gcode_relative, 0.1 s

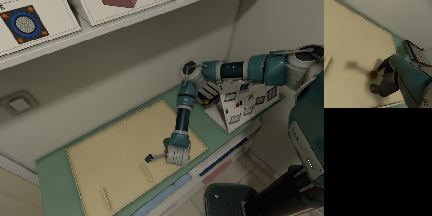R 450 -138 884, 0 0 -100, 19 -98 0, 26, tips 15 18 124, 15 75 125, 6 44 74, -10 40 66, -21 39 60. Base. Camera 416 225 1649, 8 -65 -76, -100 -4 -7

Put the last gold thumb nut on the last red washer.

G91 G1 X0.0 Y0.0 Z0.0 A0.0 B0.0 C0.0 S25.8
